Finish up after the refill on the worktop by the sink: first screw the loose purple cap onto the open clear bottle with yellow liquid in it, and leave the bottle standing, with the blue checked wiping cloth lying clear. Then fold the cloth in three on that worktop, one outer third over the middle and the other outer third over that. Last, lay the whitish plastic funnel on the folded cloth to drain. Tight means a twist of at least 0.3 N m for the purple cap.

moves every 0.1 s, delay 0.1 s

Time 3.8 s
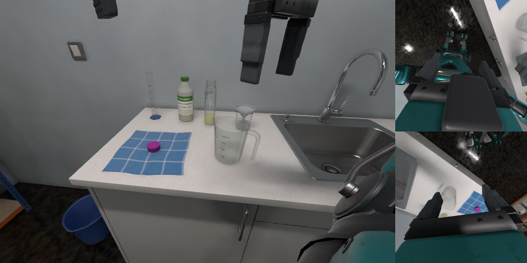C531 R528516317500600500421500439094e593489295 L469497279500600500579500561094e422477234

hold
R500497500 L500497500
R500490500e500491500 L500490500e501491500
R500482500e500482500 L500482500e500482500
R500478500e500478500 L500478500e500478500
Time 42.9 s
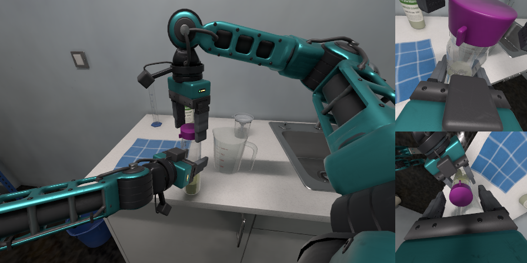C531 R493553335501600499439501579073e565515331 L497578341550534579584501446059e411544256

R500500500500500500460
R500500500500500500460
R500500500500500500490
R500500500500500500490
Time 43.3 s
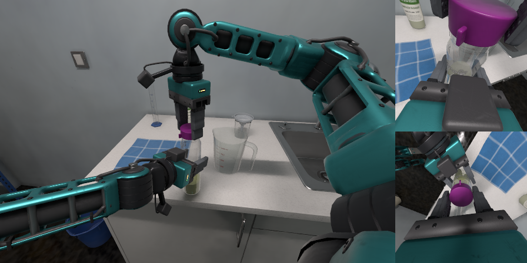C531 R493553335501600499439501579051e565515331 L497578341550534579584501446059e411544256

R500500500500500500490
hold
hold
hold
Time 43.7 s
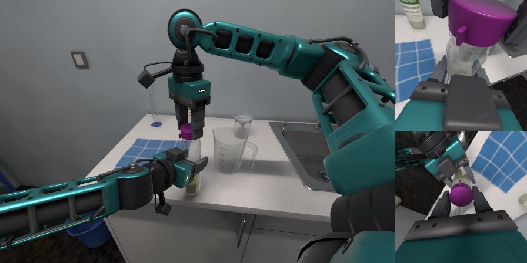C531 R493553335501600499439501579051e565515331 L497578341550534579584501446059e411544256

hold
R500500500500523500500e501495498
R500500500500547500500
R499500500500555500500
R500500500500555500500
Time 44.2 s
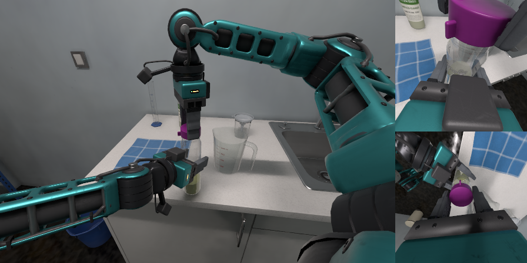C531 R493553335501600499479501598051e565513331 L497578341550534579584501446059e410544256

R500500500500555500500e502493497
R500500499500555500500
R499500499500555500500
R499500499499555500500
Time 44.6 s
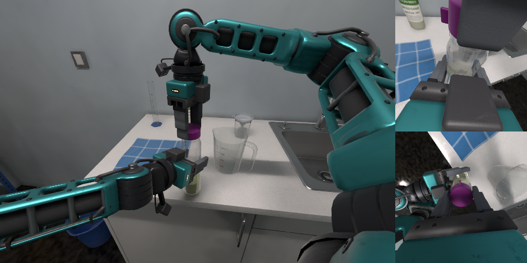C531 R493553335500600499559501581051e566511330 L497578341551534579584501446059e410544256

R500500499499555500500e500495498
R500500498499553500500
R499500498499542500500
R499500498499531500500
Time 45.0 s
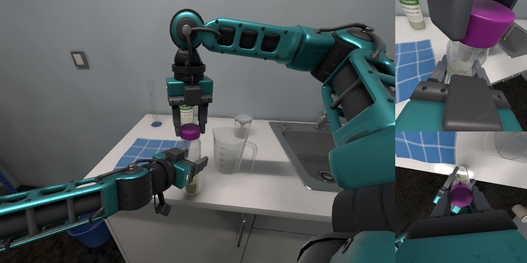C531 R493553335499600500599501515051e567509329 L497577341551533580584500446059e410544256

R499500499499526500500e500495498
R499500498499525500500
R499500498499525501500
R499500499499524501500
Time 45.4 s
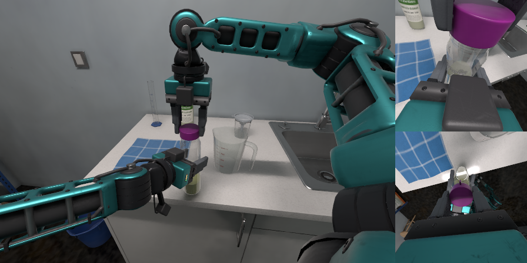C531 R494553335499600501597501476051e567508328 L497577340552533579584500445059e410544256

R499500499499519500500
R498500499499514500500
R498500499499511501500
R499500500499511501500
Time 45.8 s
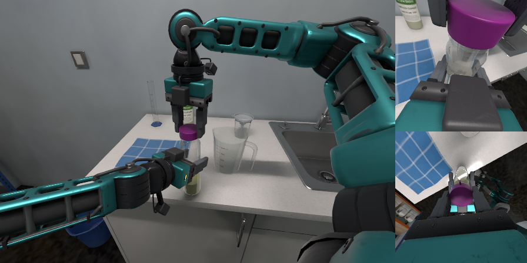C531 R493553335500600501589500455051e566507328 L497577341553534578583500444059e410543256

R500500500499511501500
R499500500499511501500
R499500499499508501500
hold
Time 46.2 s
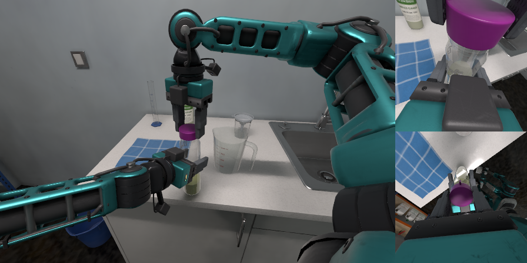C531 R493554335500600500583500445051e566507328 L497578341552534578583501444059e410543256

hold
hold
R499500500499502501521
hold
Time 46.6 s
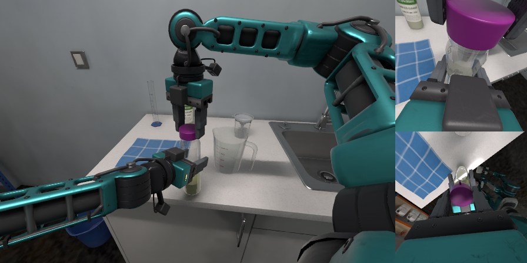C531 R493553335500600501583500444051e566507328 L497578341552534578583501444059e410543256

hold
hold
R500500499500501501500
hold
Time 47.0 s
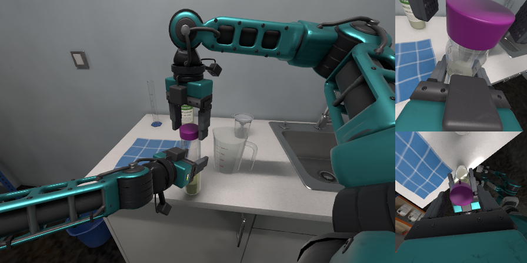C531 R493553335499600500582501443072e567507328 L497578341550534580584501446059e410543256

R500500500503498499500
R500500501507494497500
R501501501511491495500
R501501501512489495500
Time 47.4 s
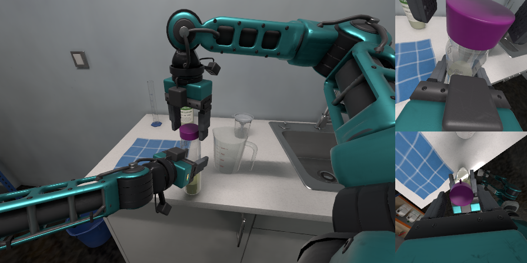C531 R493554335501600507585503447072e566506328 L497578341550534579584501446059e411543256

R501500502511489495500e496491498
R501500502511490496500
R500500501512490496500
R500500501512490495500
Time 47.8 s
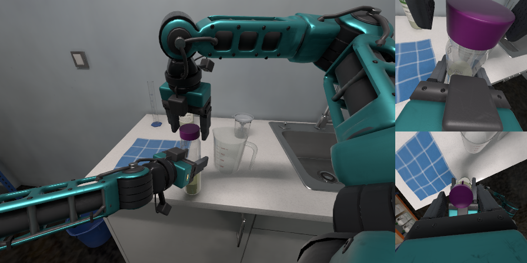C531 R494554336506597525593504463072e564503327 L497578341550534579584501446059e411544256

R500500501512490495500
R500500501511490495500
R500500501511490495500
R500500501511490496500
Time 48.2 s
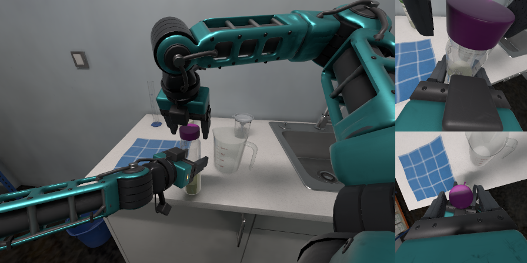C531 R494554336508590543598502478072e562501327 L497578341550534579584501446059e410544256

R500499500509492497500
R500499500
hold
hold
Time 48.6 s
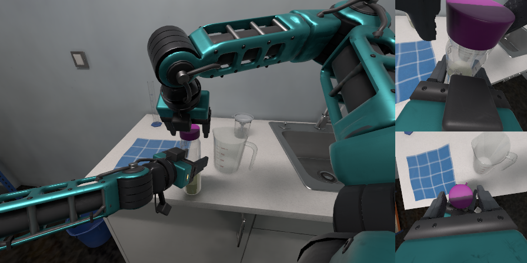C531 R494554336507585553599500487072e561500327 L497578341550534579584501446059e410544256

R500500500500500500460
R500500500500500500460
R500500500500500500460
R500500500500500500460
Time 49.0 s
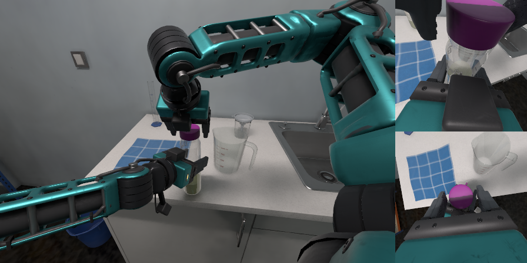C531 R494554336507585553599500487066e561500327 L497578341550534579584501446059e410544256

R500500500500500500460
R500500500500500500460
R500500500500500500490
R500500500500500500490
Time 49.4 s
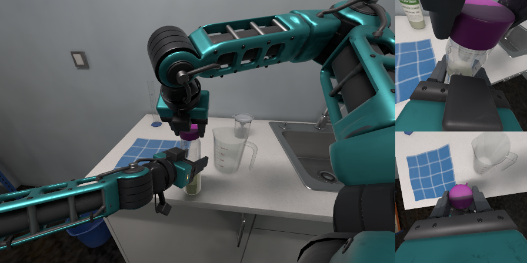C531 R494554336507585553599500487051e561500327 L497578341550534579584501446059e410543256

R500500500500500500490
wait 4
L500499500500500500535
hold
hold
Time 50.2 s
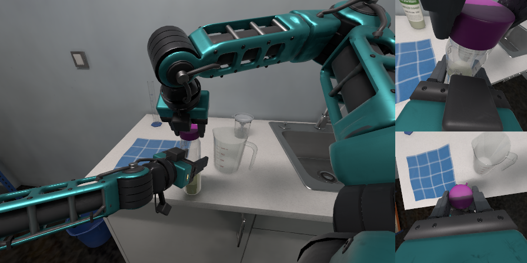C531 R494554336507585553599500487051e561500327 L497578341550534579584501446059e411543256

hold
hold
hold
hold
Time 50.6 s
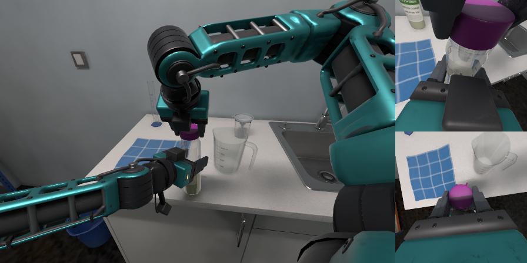C531 R494554336507585553599500487051e561500327 L497578341550534579584501446059e411543256

hold
hold
hold
hold
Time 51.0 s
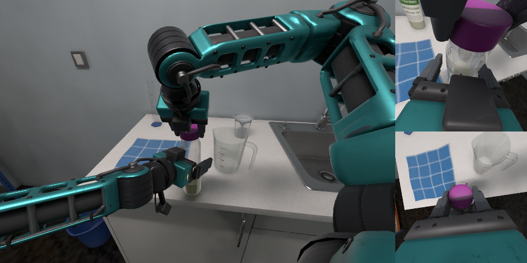C531 R494554336507585553599500487051e561500327 L497577341550534579584501446091e411543256

hold
hold
hold
L497498494
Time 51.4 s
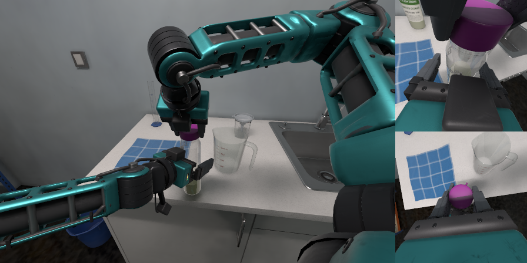C531 R494554336507585553599500487051e561500327 L497577341550534579584501446094e411543256

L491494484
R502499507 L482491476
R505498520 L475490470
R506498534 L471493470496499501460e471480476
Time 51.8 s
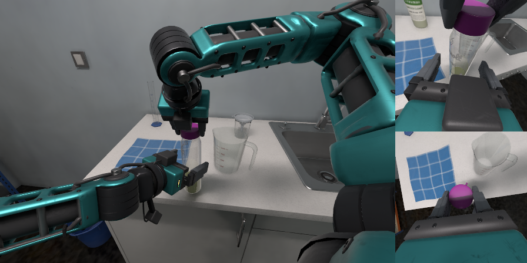C531 R494554339507585552599500487051e562501327 L492575333550534579584501446094e405542252

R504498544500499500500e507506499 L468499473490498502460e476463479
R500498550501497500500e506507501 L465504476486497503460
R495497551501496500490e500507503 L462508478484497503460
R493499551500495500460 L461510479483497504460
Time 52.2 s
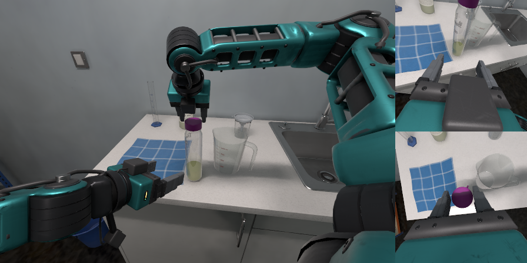C531 R495553359506585552599500490053e566505327 L477575321546548575586496450076e394529242

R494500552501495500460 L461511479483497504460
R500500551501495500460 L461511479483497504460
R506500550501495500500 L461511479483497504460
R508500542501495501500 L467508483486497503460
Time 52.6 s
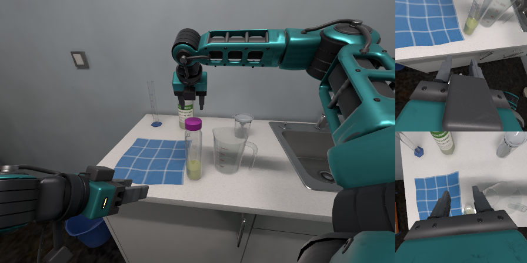C531 R494553381502585553600499497053e564507329 L460579312540567562589489455040e393507234

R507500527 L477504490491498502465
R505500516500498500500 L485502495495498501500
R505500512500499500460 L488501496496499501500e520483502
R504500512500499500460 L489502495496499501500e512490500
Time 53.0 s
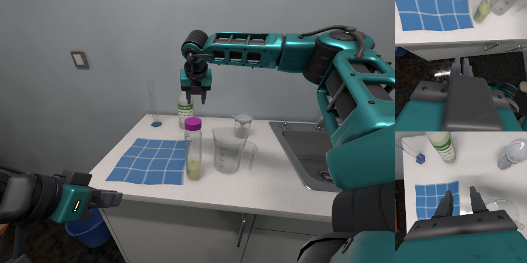C531 R498553392500585553600500501036e563510330 L451581308537575555590485460004e407486233

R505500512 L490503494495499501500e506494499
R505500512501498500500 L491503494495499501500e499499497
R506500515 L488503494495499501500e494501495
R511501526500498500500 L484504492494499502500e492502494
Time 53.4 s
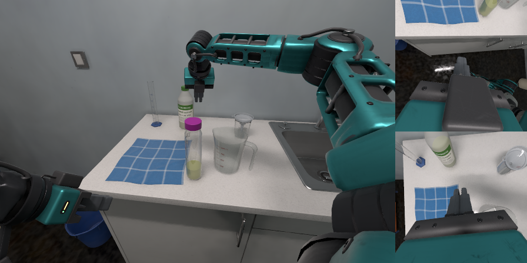C531 R500553398498585553600500503001e564510330 L446582305535579550591484461000e410484232

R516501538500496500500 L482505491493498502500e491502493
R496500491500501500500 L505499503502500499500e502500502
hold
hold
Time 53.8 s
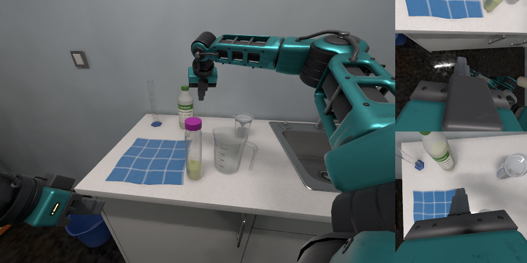C531 R500553400498585553600500504000e563511331 L445583304535581548591483462000e407484230

R501500500
hold
R499499496500500500540
R498495485500500500540
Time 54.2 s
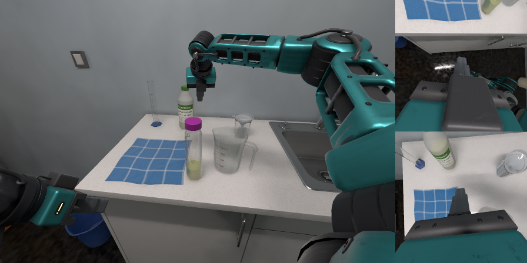C531 R501553400498585553600500503000e563511331 L445583304535580549591484462000e409484231

R497494474500500500540
R495493464500500500540
R494493458500500500540
R493494456500500500540
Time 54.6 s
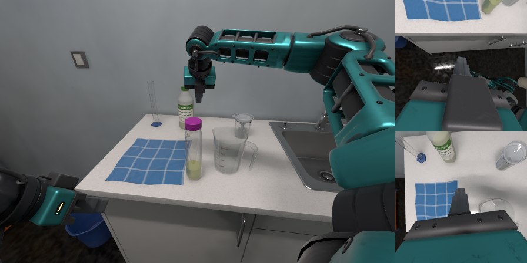C531 R499550387498585553600500503000e567510329 L445583304535580549591484462000e408484231

R493497456499500500540
R493499455499500500540
R493501455500500500540e500493497
R494502456500500500540e498491497
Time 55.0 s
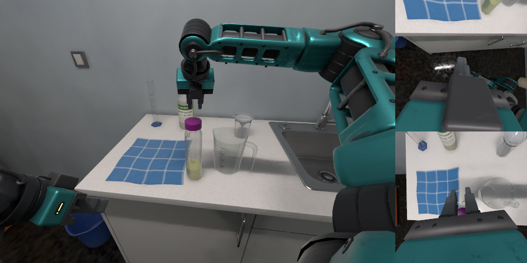C531 R496549368498584553600500504026e570509327 L445583304535580549591484462000e408484231

R495503459499500500540
R497505468499501500539
R499506478
R500504490
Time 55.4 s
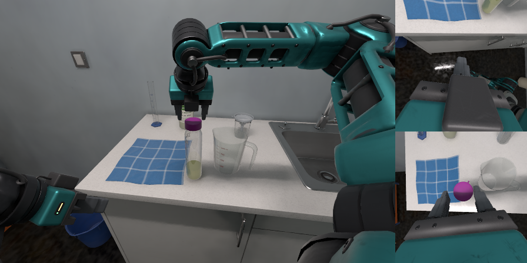C531 R494551352498584554600500503062e569506327 L445583304535580549591484462000e408484231

hold
R500500500
hold
R500503501500499500494
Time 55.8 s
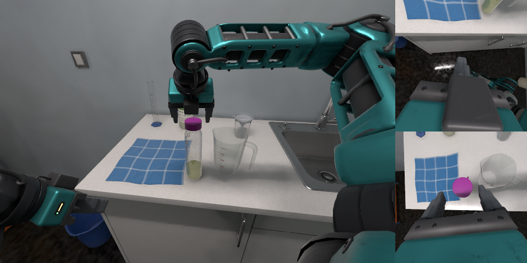C531 R494551351498585553600500503078e569506327 L445583304535580549591484462000e408484231

R501513506
R502521510
R501521511
R500516509
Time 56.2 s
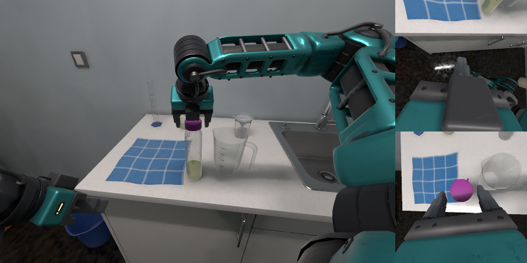C531 R495557353498585553600500504072e569508327 L445583304535580549591484462000e408484231

R500508505
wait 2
R500500500500500500460
R500500500500500500460
R500500500500500500460
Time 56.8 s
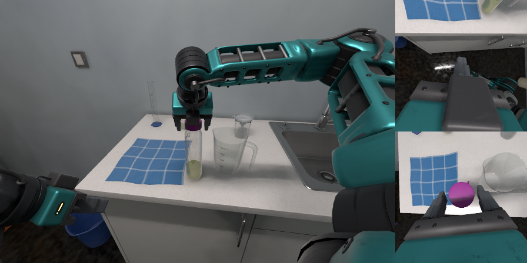C531 R495561355498585553600500504072e569510328 L445583304535580549591484462000e408484231

hold
R500500500500500500460
R500500500500500500460
R500500500500500500490
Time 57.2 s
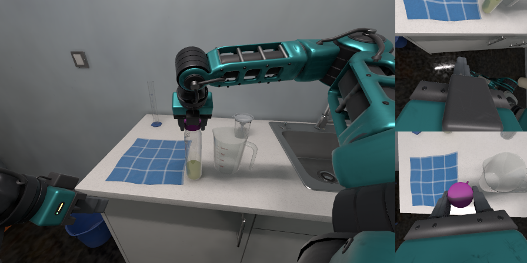C531 R495561355498585553600500504051e569510328 L445583304535580549591484462000e408484231

R500500500500500500490
R500500500500500500490
hold
hold
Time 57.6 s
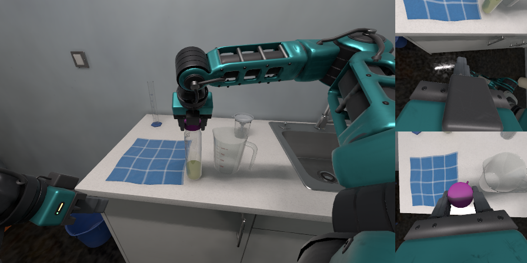C531 R495561355498585553600500504051e569510328 L445583304535580549591484462000e408484231

hold
hold
R499492505
R498485513
R495488527500499500500e495495500
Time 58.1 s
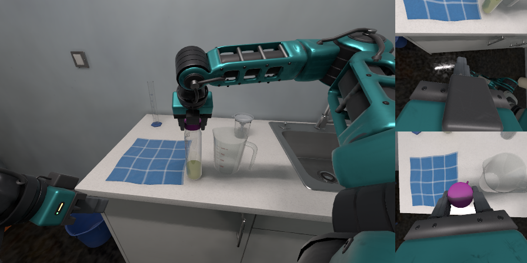C531 R495559356498585553600500504051e569510328 L445583304535580549591484462000e408484231

R494495540500498500500e493498502
R496499547501498500500e493501503
R500499548501498500500
R505499547501498500500
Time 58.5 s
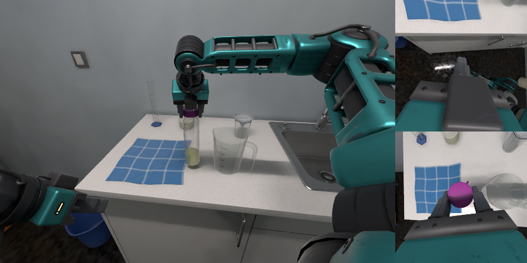C531 R493556372497585552600500505051e567509329 L445583304535580549591484462000e409484231

R511499546501498500500
R516500545501498500500
R519500545500498500500
R520500544500498500500
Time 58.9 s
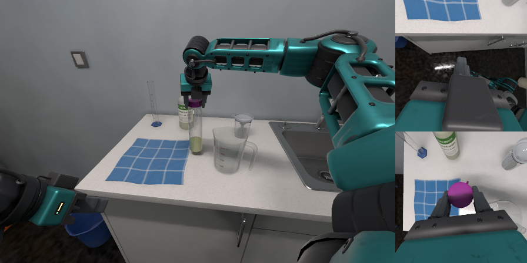C531 R497556392496585553600500508051e565512330 L445582304535580549591484462000e409484231

R520499544501498500500
R520499544501498500500
R520500544501497500500e486503505
R520500543e481503506
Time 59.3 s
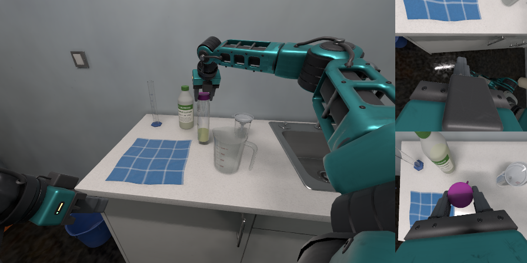C531 R506556411494585552599500511051e562514332 L445582304535580549591484462000e409484231

R519499541501498500500
R515502533
R510504523501499500500
R506508513
